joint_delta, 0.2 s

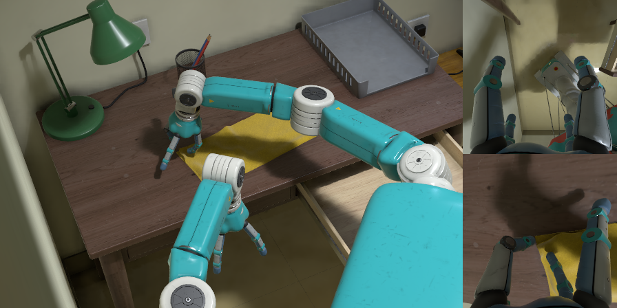R joints 80 46 -54 44 -107 82 18, 686 -381 795, 23 -2 -97, -97 9 -23, 30, tips 0 -19 123, 93 0 112, 0 24 126, -96 0 108. L joints 108 19 -68 82 -79 96 -3, 415 -55 904, 0 0 -100, 0 -100 0, 126, tips 0 73 123, 73 0 123, 0 -73 123, -73 0 123. Torso joints 281. Camera -19 838 2197, 29 -63 -72, -93 -37 -6

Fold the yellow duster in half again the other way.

R506510499536522575556495t500500500i502500498m500495497r501500501
